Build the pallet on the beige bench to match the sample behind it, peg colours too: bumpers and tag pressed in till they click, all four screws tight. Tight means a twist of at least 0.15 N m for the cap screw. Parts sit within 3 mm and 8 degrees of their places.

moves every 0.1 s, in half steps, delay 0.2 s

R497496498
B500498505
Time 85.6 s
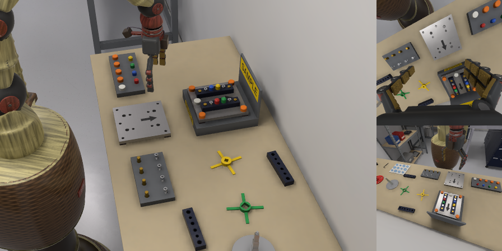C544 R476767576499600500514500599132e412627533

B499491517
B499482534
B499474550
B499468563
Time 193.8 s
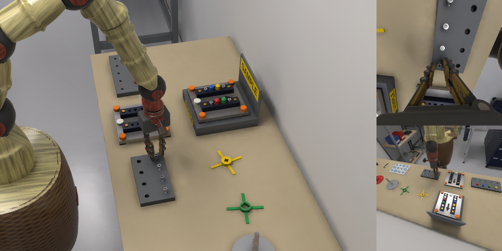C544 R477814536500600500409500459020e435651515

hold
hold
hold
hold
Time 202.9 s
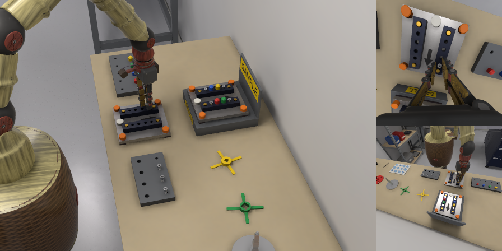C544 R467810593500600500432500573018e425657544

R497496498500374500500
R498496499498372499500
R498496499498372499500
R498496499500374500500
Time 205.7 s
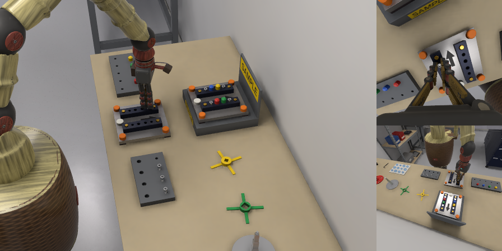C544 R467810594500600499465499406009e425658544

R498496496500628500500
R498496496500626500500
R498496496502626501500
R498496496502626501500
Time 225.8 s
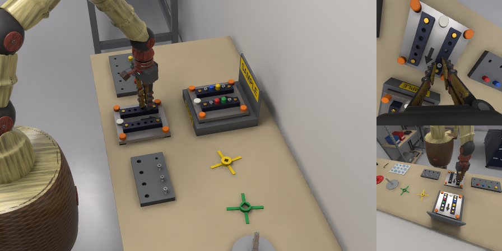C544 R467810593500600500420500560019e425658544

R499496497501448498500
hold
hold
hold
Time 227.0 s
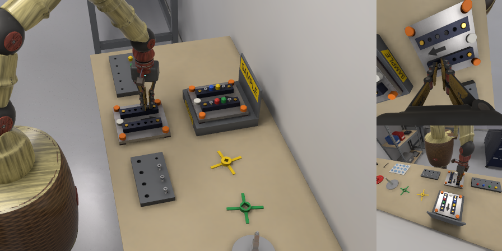C544 R467811593500600500401500511010e425658544

R498498496502624501500
R498498496502624501500
R498498496502624501500
R498498496502624501500
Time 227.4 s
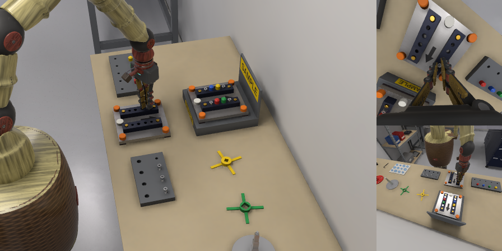C544 R467811593500600500443500582010e425658544

R498498496502624501500
R499498497502624501500
R498498496502624501500
R498498496500626500500
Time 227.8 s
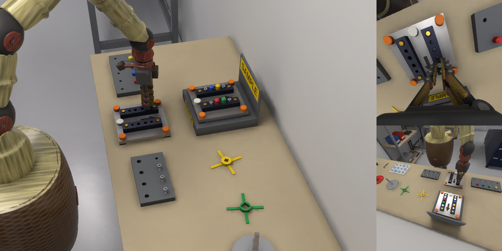C544 R466811593500600500527500596010e425658544

R497498498500626500500
R497498498500626500500
R497498498502624501500
R499498497502624501500
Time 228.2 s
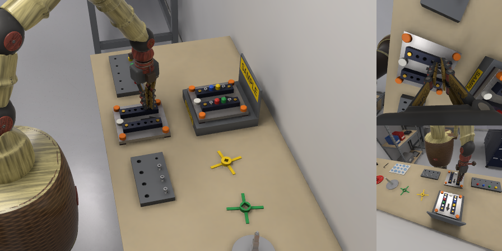C544 R466811593500600500591500541009e425658544

R499498497502618501500
R499498495500578500500
R497496494500534500500
hold
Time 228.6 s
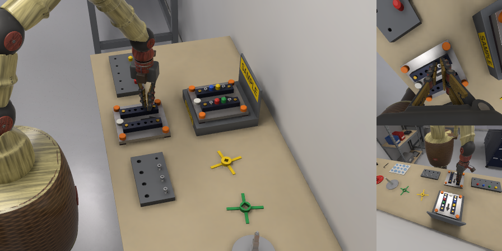C544 R467811594500600500592500460011e425658544

hold
R495496493497498501510
R495496493497498501507
hold
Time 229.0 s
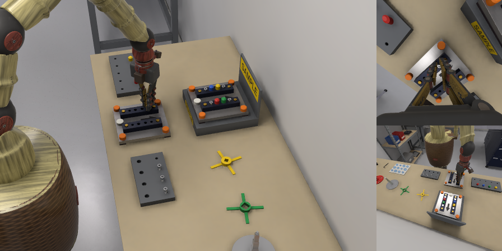C544 R467811594500600501589500454010e425658544

hold
hold
hold
hold
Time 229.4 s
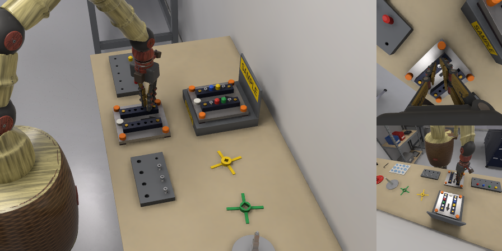C544 R467811594500600500589500454017e425658544

R495488493
R496478491499496502506
R499466478499480502500
R505460464500458500500
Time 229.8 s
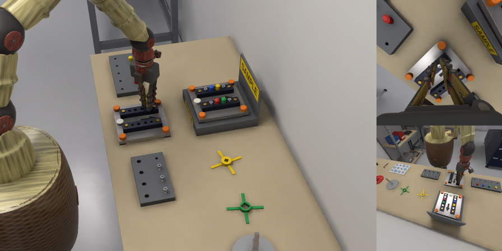C544 R466810594500600500589500455017e424657543

R512470444498432499500
R514482427498412499500
R516490417498402499500
R515494414500400500500
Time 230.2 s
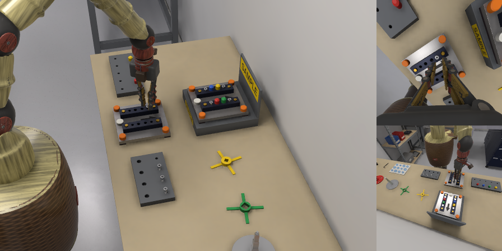C544 R468804585500600500599500488021e424651536

R513496413498400499500
R515496414498400499500
R516496412498400499500
R516498412498400499500
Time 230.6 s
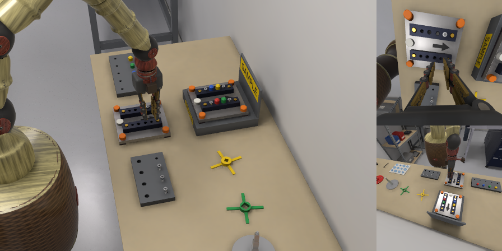C544 R471804568500600501583499555024e425648527

R516498412498400499500
R515496414498400499500
R515496414497400498500
R515498414497400498500
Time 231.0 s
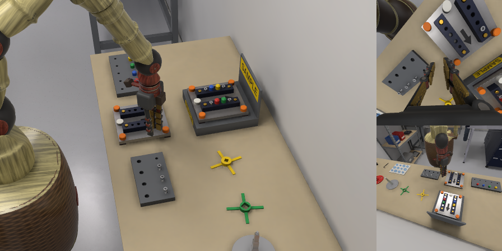C544 R475804550500600501527499596024e427646517

R513502413498400499500
R514508416498402499500
R513514429498416499500
R510518448497434498500
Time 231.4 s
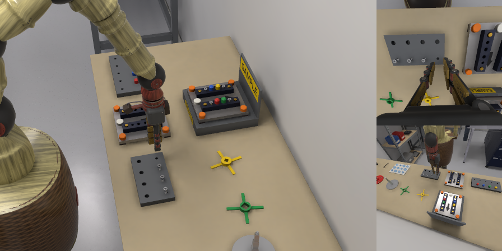C544 R478804533500600501458499591024e430645509

R504518470498454499500
R501514487498472499500
R500506496498486499500
hold
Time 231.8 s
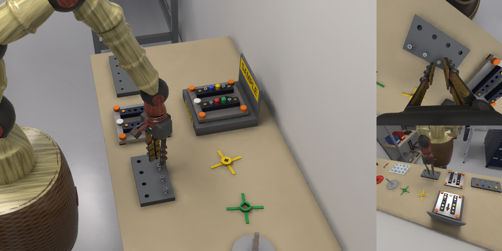C544 R479808524500600501424499565024e433647506

hold
R498510499
R498522499
R498524499
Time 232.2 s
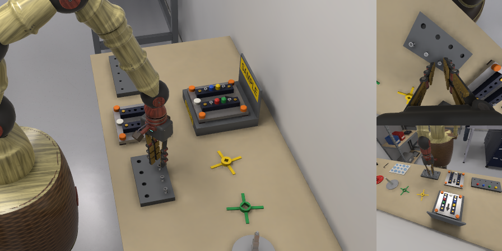C544 R480809524500600500422500562024e434648507

R500514500500500500476
hold
R499498497
hold
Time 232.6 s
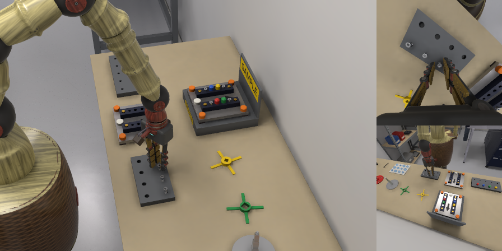C544 R480814524499600500422500562024e436650508

hold
hold
R498498499
hold
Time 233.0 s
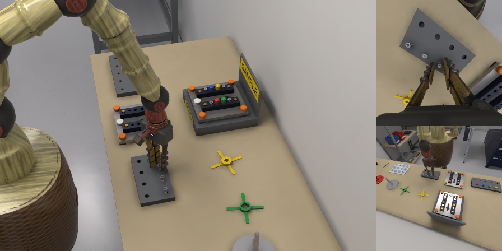C544 R480814524500600500422500562024e436650508

hold
hold
hold
hold
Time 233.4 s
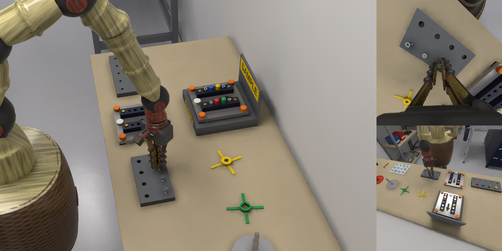C544 R480814524500600500422500562010e436650508

R499494497
R499480497
R498462499501498498500
R496448502501480498500
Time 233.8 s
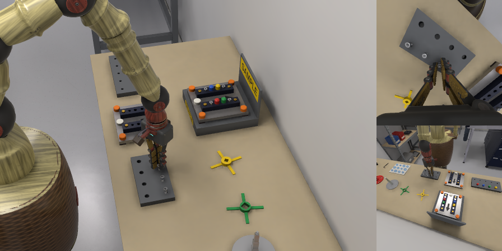C544 R480814524500600500422500562010e436650507

R490444510500460500500
R482444531499432502500
R473448554499412502500
R467464573499402502500
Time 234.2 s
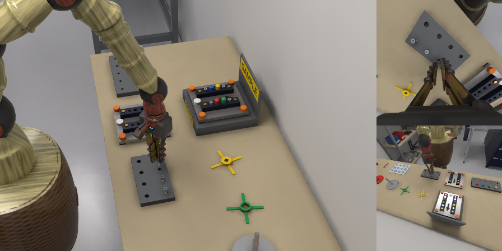C544 R479804526501600500411500547010e428643507

R463478580500402500500
R459492583502402501500
R459496583502400501500
R459498583502400501500
